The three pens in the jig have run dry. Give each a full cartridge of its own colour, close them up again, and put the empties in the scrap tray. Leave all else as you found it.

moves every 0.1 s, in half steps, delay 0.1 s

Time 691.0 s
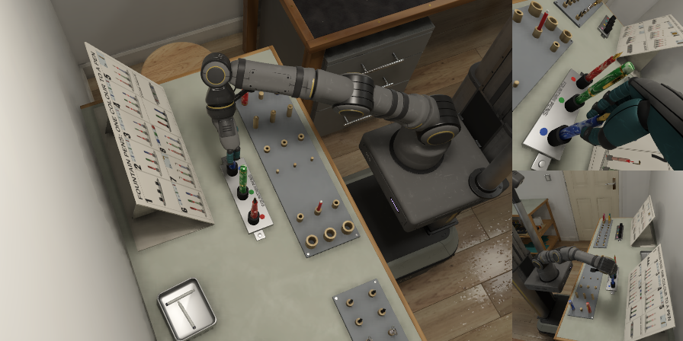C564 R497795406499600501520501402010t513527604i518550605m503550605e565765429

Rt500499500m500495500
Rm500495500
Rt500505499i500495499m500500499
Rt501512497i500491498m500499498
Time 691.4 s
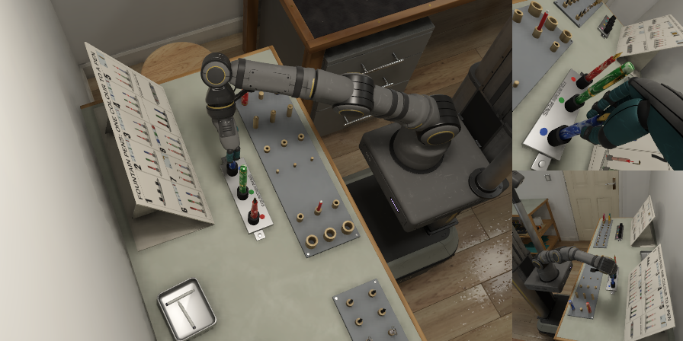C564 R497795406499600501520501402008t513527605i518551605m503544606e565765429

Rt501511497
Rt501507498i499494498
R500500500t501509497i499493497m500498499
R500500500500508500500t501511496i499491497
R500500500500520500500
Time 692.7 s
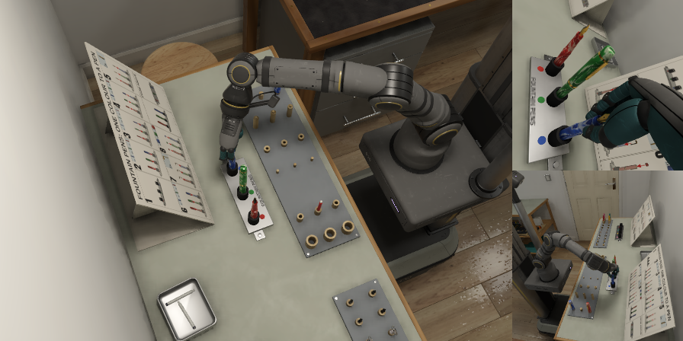C564 R498795406500600501459501409004t511529604i518548605m504544604e583746422

R499498502502586501500t504512496i500491496m500498499
R500500500499586502500
R500500500499586502500
R502500501499586502500
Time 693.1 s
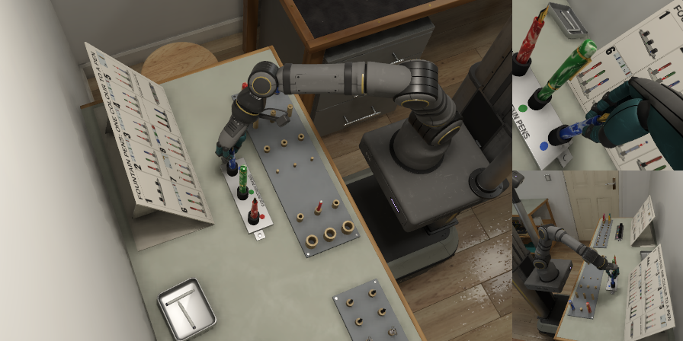C564 R498795406501600502422502438004t512530604i518548605m504544604e593739420

R502500501500586500500t504514495i499489496e541494460
R501500498502586501500t504516494i498488495m500497499
R501500498502586501500i498487495
R499500498502586501500
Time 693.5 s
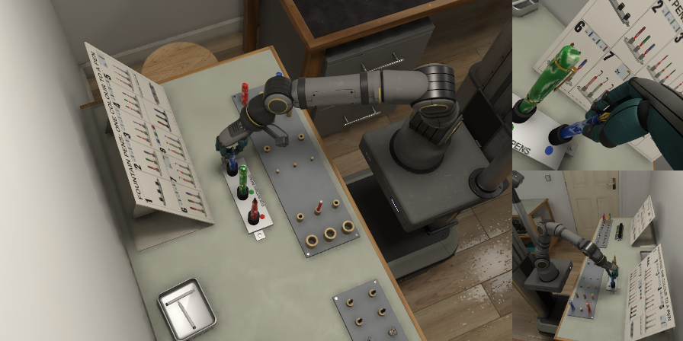C564 R498795406502600501402502480003t512531604i518548605m503544604e600738415

R498498499502588501500
R498498499502588501500
R498498499502588501500
R500498500502588501500
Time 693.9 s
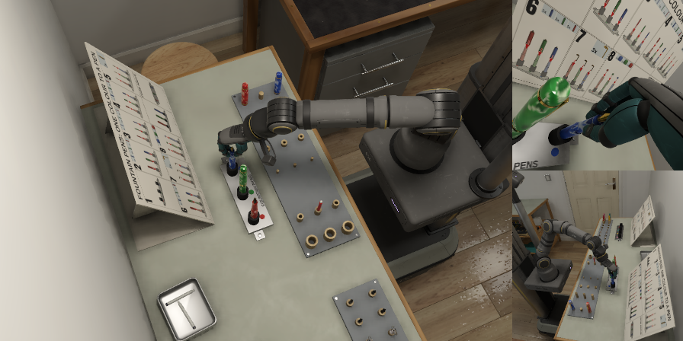C564 R498795406502600500404502527003t512530604i518548605m503544604e602742403

R500500500502588501500
R500500500502586501500t505511496i499490496m500499499
R500500500502586501500
R500500500502586501500t507510497
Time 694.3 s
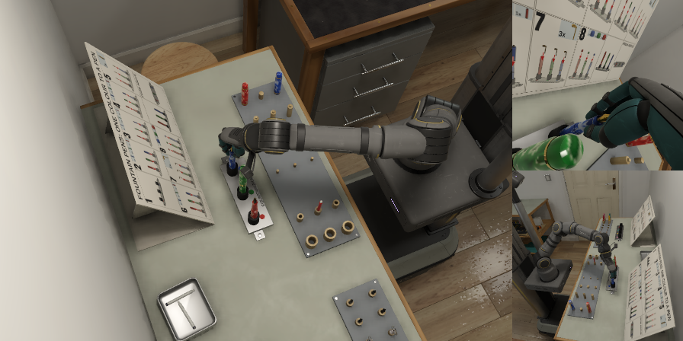C564 R498795406502600500427501568003t510531604i518548605m503545605e597752392

R499502502502580501500m501497499
R499502502500566500500
R500502500500546500500
Rt505512496m500495498
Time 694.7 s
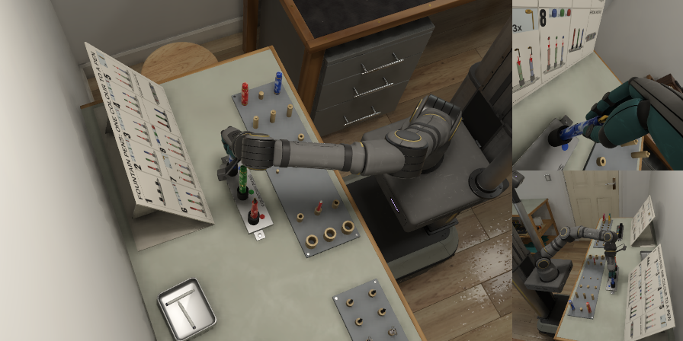C564 R498795405501600500462500593004t513530604i517547605m504546605e587762390

R502502501t504514495i499491496m500494497
Rt502515495i499490496m500493497
hold
Rt499513495i500490496
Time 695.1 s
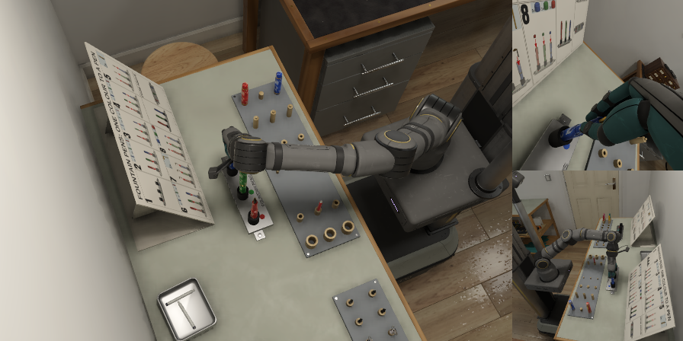C564 R498795405501600500473500596001t517532604i517546604m503546605e584764392

R502498501500500500500t498513495
hold
hold
Rt496512495m501492496
hold
R502498501500500500500
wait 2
Rt495512495
Rt497508497i499494498m501495498
R504500501t499502499i500499499m500499499
R504500499498498499500t500499500i500501500m500501500
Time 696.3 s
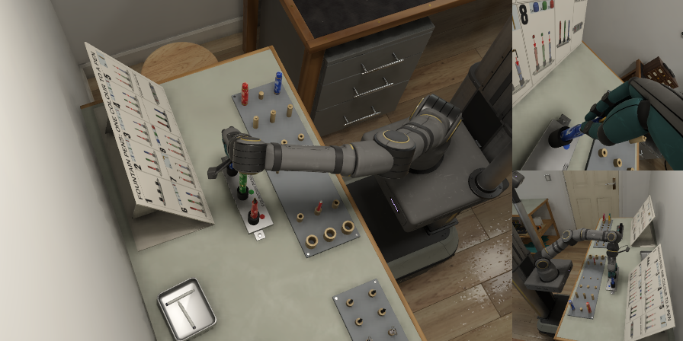C564 R497795405501600500474500597001t516532604i518545605m503547606e583764392

Rt500499500i500501500m500501500
R504500501t500498500i500501500m500502500
Rt499498500i500501500m500502500
Rt498492500i500507500m500509500
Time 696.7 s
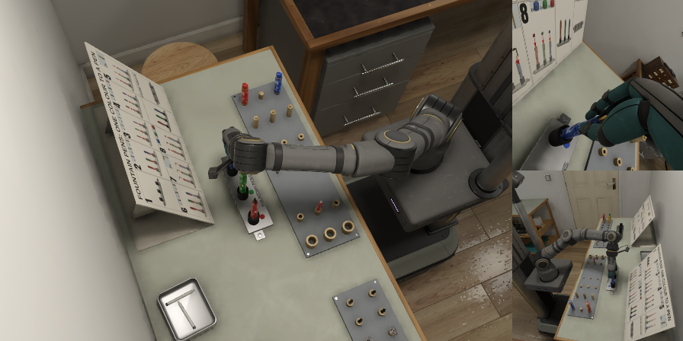C564 R498795405501600500473500596006t517530604i519548605m503549606e584764392

Rt497493501i499508500m500508500
Ri499508500
Rt498498500i499504500m501501500
Ri500501500
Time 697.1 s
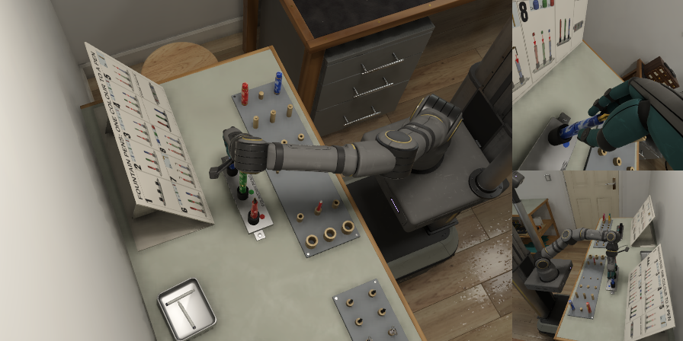C564 R498795405501600500473501596021t514523605i518557605m503557606e584764391

Rt499500500i500499500
R499498502500494500500t499500500
R499500502500478500500
R501500502500454500500
R499498502500424500500
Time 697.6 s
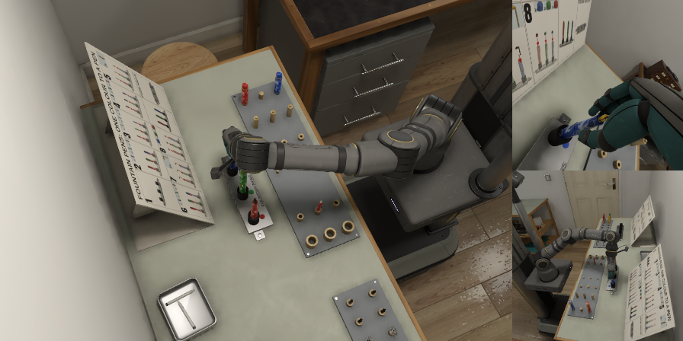C564 R498795405501600500468501595021t513523604i518556605m504556606e585763391

R499498502500400500500
R499498502500384500500
R501500502500378500500
R500502500500376500500
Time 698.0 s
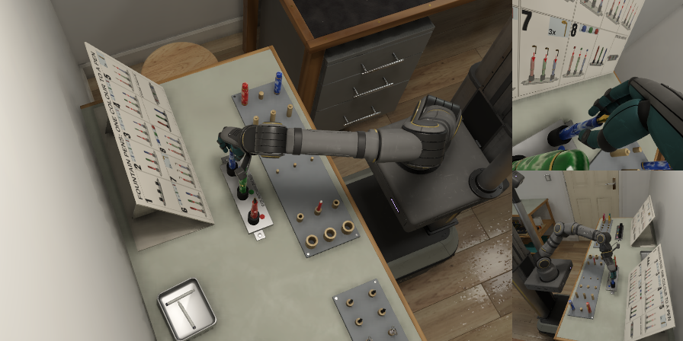C564 R498795406502600500424501565021t513523604i518556605m504556606e596753392

R500502500500374500500
R498500501500374500500
R499496502499374502500
R499492502498376501500e472482584
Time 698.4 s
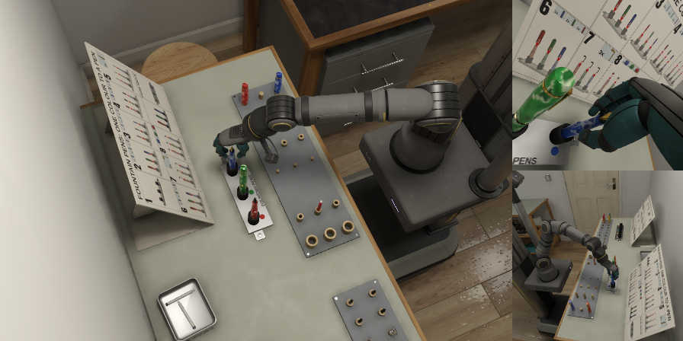C564 R498796406503600502400503503021t513523604i518556605m504556606e601740408

R498490501497380503500
R496492501497396503500
R495496503495420503500
R496506501496450501500
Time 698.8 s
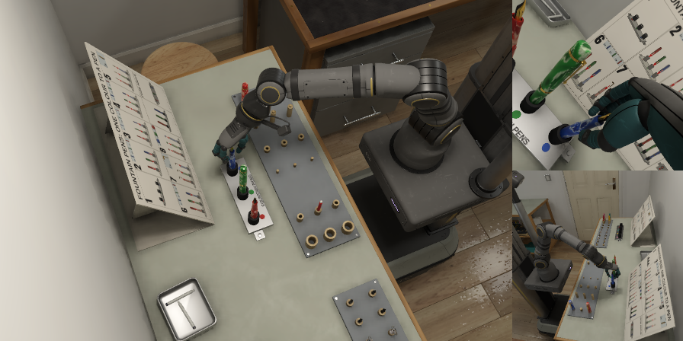C564 R498795406501600503417502445021t513523604i518556605m504556606e596738419

R496510501
hold
hold
hold
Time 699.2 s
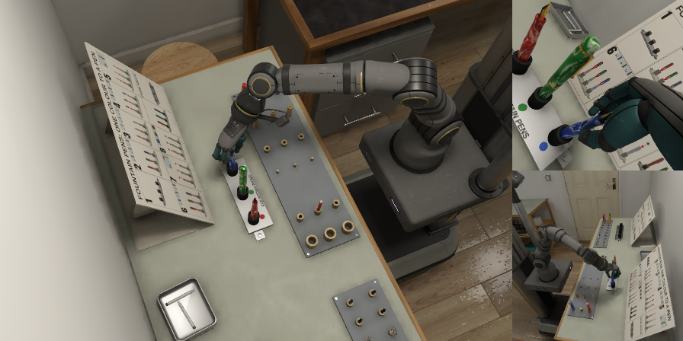C564 R497796406500600501426501432021t513523604i518556605m504556606e592740421

hold
R501502502t500504500i500497500m500495500
R505504504t500505500i500496500m500494500
Ri500496500m500494499
Rt500504500i500496500m500494499
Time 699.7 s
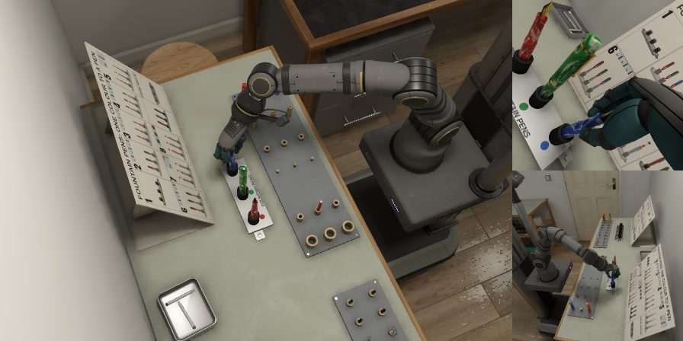C564 R498797407501600501426501432014t513526604i518553605m504551606e592740421

Rt500504500i500496500m500495500
Rt500504500i500499500m500496500
Rt500501500i500499500m499500500
Rt500507497i500495498m500498498
Rt501512496i499491497m500497498
Rt501512495i499490496m501496498
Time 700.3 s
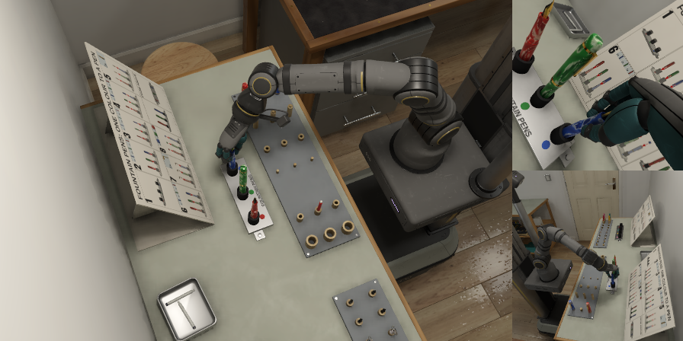C564 R498797407500600501426501432006t513530604i518551605m503547605e592740421

R500500500500502500500t501514495i499489496m500496498
R500500500500510500500t501516494i499488496m500495498
R500500500500518500500t502517493i499487495
R500500500500526500500t502518493i499486495
R500500500500530500500m501495498
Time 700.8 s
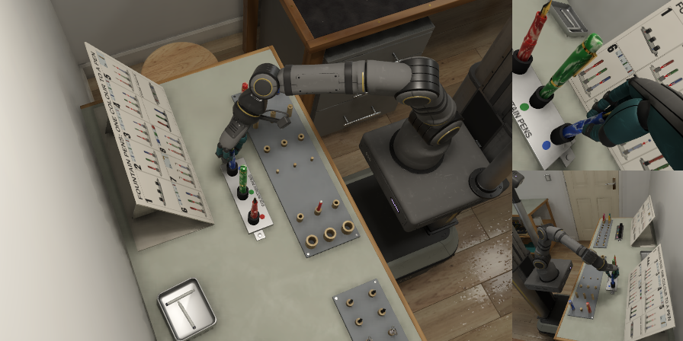C564 R498797407500600501424501435004t513531604i517550605m503546604e593739421

R500500500500532500500t503519492
R499500502502532501500i500486494
R499500502502532501500t504520492m500494497
R499500502500532500500t504520491i499486494
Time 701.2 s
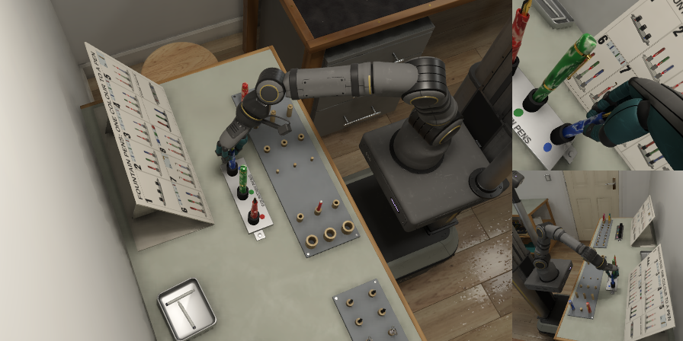C564 R498797407501600501414501449004t511531604i518549605m504546605e596738420

R500500500500532500500
R500500500500532500500
R500500500500532500500t506520491i497485493
R498500501500532500500t507520491i497484493
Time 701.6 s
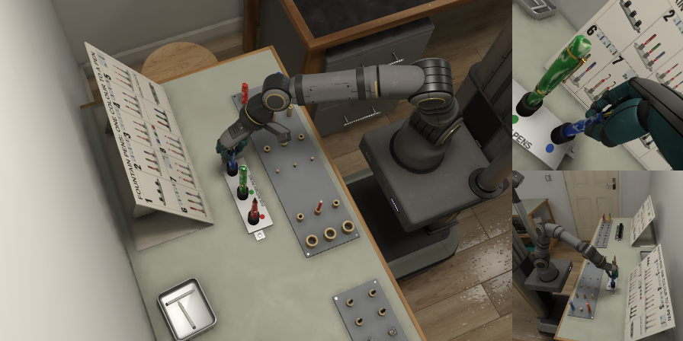C564 R499797407501600501407501464001t510533603i519549605m503544604e599737419

R499500502500532500500t508521491
R500500500500530500500t508522490i499482492m501495498
R500500500500522500500m501496498
Rt509522490i501483493
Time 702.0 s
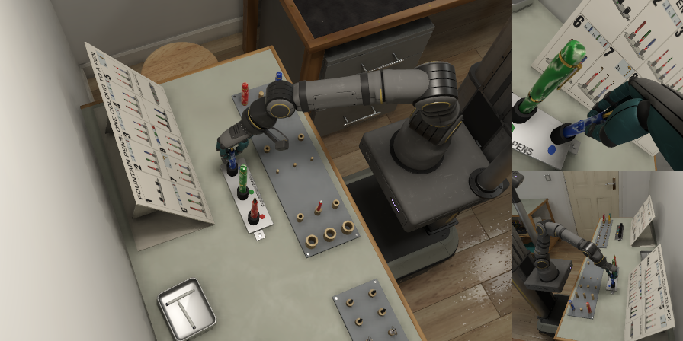C564 R499797406501600501402501481002t510532603i516551605m503544604e600737417

Ri503481493
hold
Ri498480491m500501500
Rm500498499
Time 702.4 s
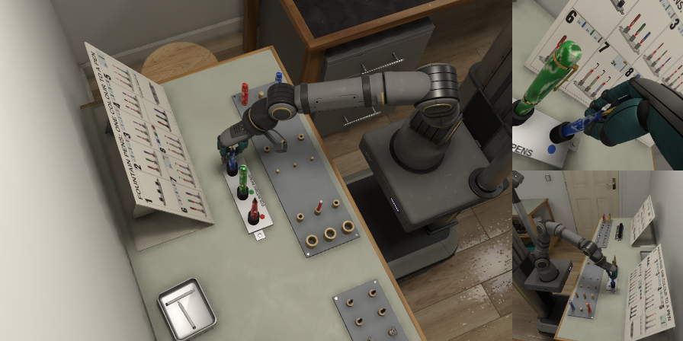C564 R499797407501600501401501486000t511533603i523549605m504541602e601737416

R498500499
hold
Rt506516493i504484494m501500500
Rt502505498i502495499m500501500
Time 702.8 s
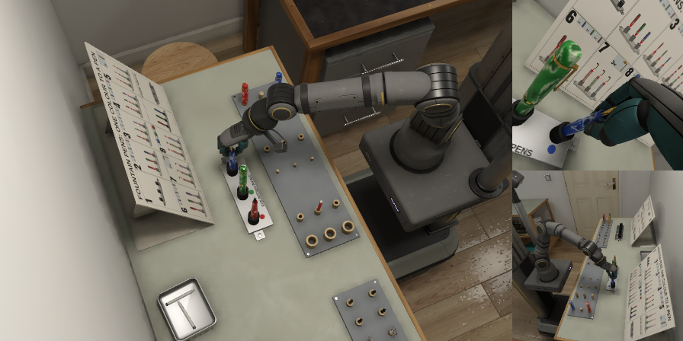C564 R499797407501600501401501486000t512533604i513551605m504539602e601737416

Rt499499500i499501500
Rt499499500i497501500m499502500
Rt500499500i498502500m500503501
Rt501498500i499502500m500504501
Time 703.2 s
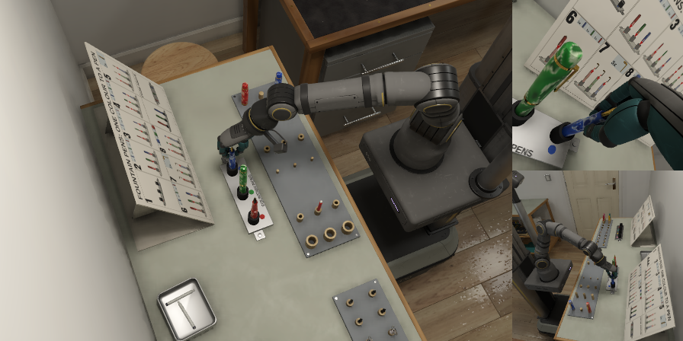C564 R499797407501600501401501486003t511531604i513554606m503540601e601737416

Rt501494500i500505499m500510501
Rt501492500i502504499m500515502
Ri503501500m500517504
Rt501497501i503498500
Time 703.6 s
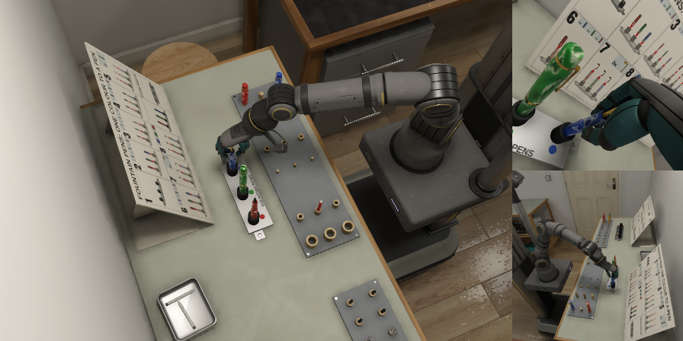C564 R499797406501600501401501486015t512526604i513558605m503549602e601737416

Ri503498500m500502501
Rm500498500
Rm500497500
hold
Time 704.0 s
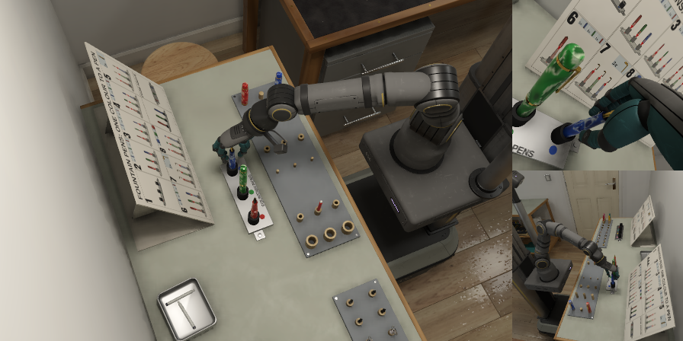C564 R499797406501600501401501486022t512523605i517556605m503558605e601737416

hold
R500484500500494500500t500494500i500505500m500505500
R500466500500488500500i500506500m500506500
R500438500500476500500
R500420500500468500500
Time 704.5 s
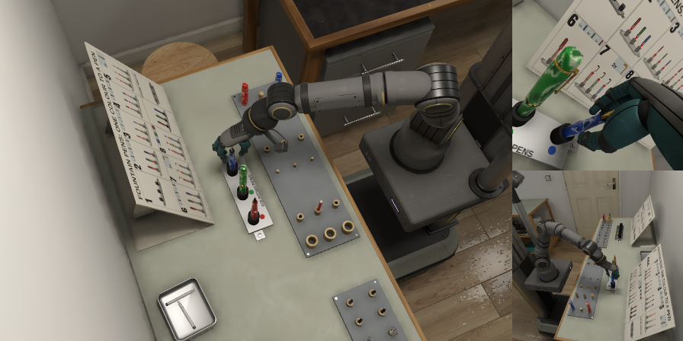C564 R499795406501600501401501484029t512519605i518560605m503560605e601737416

R501412509500464500500
R508418521500466500500
R522438544500476500500
R536458566
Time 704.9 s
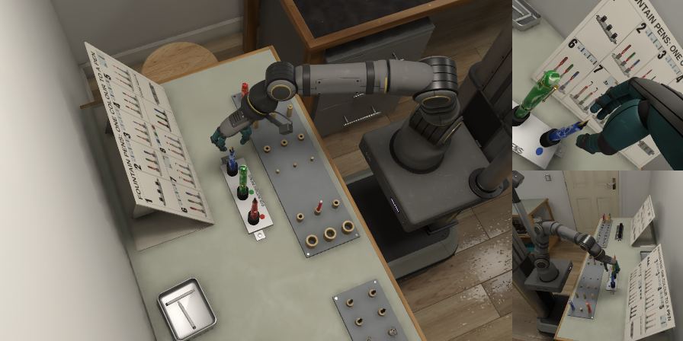C564 R499783407501600501406501467033t512517605i518562605m503562605e601736420

R549476580
R553486585
R555492586
R555498586501500498500
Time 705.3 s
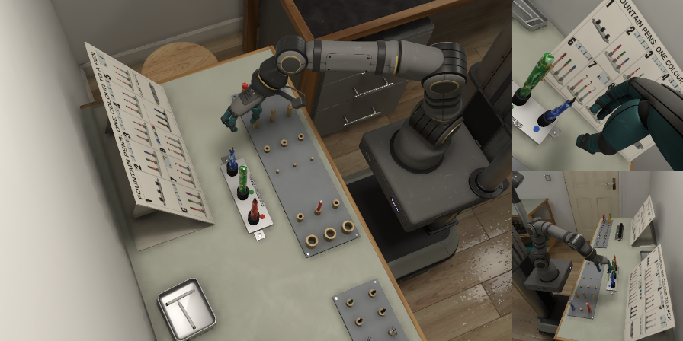C564 R506777418500600501408500462033t512517605i518562605m503562605e606733427

R555506588
R552518589
R548526590
R546530587
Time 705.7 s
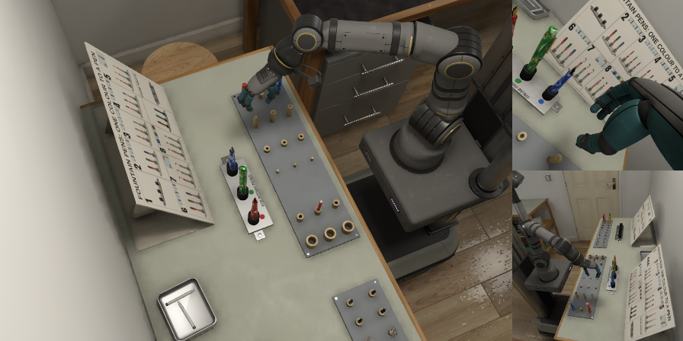C564 R514778432500600501408501462033t512517605i518562605m503562605e614731435

R545534587e533502535
R544536589
R544538589
R543538591
